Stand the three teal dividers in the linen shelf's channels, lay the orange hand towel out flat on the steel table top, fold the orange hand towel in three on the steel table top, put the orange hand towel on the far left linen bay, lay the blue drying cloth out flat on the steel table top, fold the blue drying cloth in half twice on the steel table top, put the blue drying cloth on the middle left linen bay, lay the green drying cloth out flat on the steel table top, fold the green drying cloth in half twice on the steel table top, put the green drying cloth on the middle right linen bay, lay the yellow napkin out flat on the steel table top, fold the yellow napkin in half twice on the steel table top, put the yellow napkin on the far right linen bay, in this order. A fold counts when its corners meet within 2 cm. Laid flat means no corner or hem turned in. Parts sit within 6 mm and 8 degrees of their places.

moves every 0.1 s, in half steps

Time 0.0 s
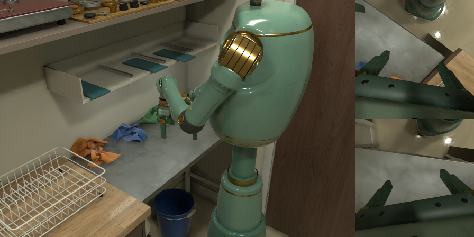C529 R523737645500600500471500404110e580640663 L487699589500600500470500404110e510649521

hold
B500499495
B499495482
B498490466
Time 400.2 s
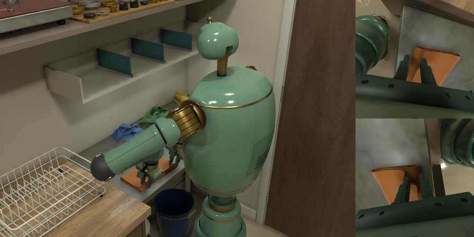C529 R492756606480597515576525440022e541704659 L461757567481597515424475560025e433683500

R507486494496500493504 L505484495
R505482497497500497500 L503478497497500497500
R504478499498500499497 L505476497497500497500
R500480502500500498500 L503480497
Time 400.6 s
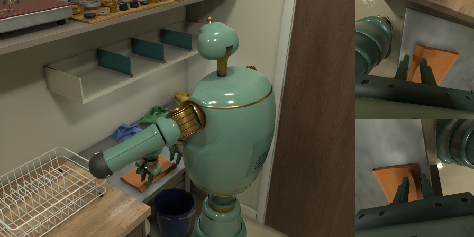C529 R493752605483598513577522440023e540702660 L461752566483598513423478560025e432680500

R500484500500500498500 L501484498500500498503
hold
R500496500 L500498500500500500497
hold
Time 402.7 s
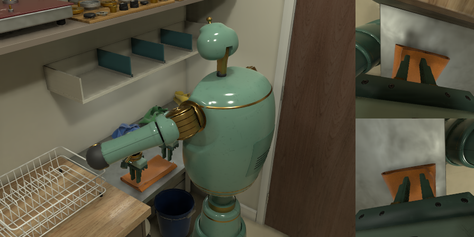C529 R483755615498600502579502439023e538699663 L449756574498600502421498562024e429676508

R508524492497500497500 L505522497497500497500
R512524491498500499500 L505520497497500497500
R512518489 L505516497
R514514490 L505512497
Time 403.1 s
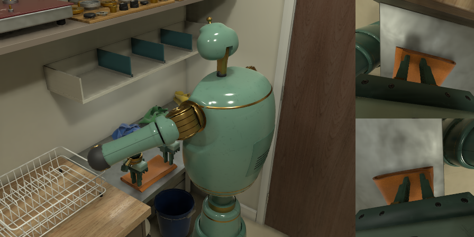C529 R486760613499600500579500439023e540702661 L450760573500600500422500562024e430679509

R514510490 L503508497
R511506493 L501506498
L501504498
R501502498500500498500
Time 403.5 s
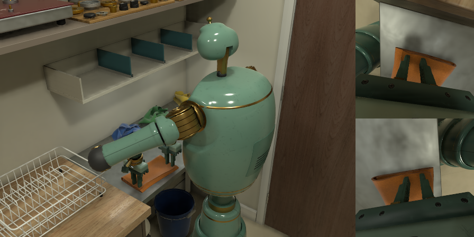C529 R487761612499600500579500438023e541703661 L450761573500600500422500562024e430679509

hold
hold
R504502499 L503500497
R507502496 L507500494
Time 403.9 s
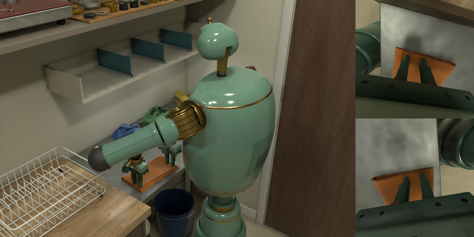C529 R488761612500600500579500438023e541703661 L451761573500600500421500562024e430679509

R509502494 L510502491
R511502493 L514502490
R512502491 L515500488
R512502491 L517500485
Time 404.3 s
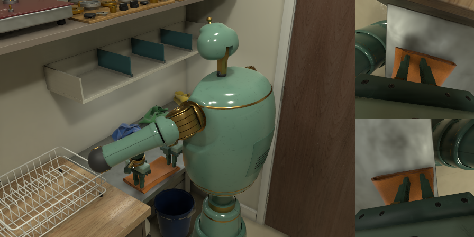C529 R490761610500600500579500438023e542703661 L453761571500600500421500562024e430679507

R514502490 L519502485
R516502490 L519502485
R516502490 L517502485
R514502490 L517502485
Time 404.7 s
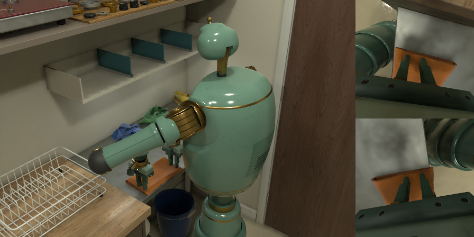C529 R492761608500600500579500439023e542704661 L457761568500600500421500562024e431680506

R514502490 L517502485
R514502488 L517502485
R514500488 L517502485
R514500490 L517502485
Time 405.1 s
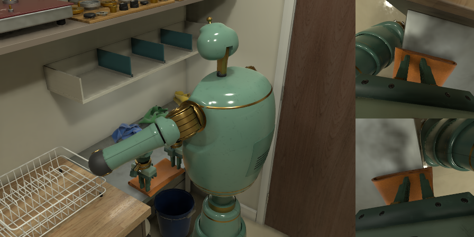C529 R495761606500600500579500439023e543704660 L460761565500600500421500562024e431680504

R514502490 L515502486
R512502491 L515502486
R509502494 L512502489
R507502496 L508502492
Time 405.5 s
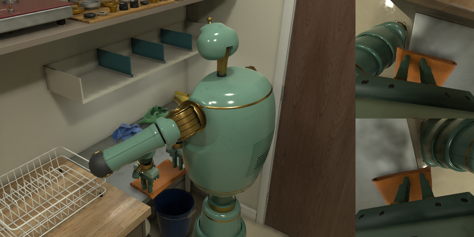C529 R497761604500600500579500439023e543705660 L463761563500600500421500562024e432681502

hold
L503502497
hold
hold
R502494500 L502494500
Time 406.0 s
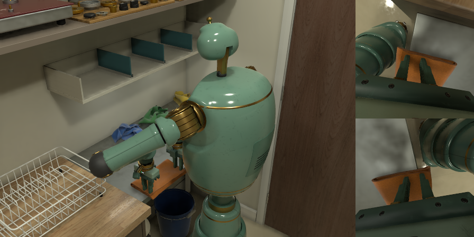C529 R498761604500600500579500439023e544705660 L463761563500600500421500562024e432681502

R500484500500500500503 L502486500500500500505
R499474502502500501500 L500476500502500501500
R499466502505500503506 L499466502503500505503
R500464498506500507500e490488502 L501462504506500509500
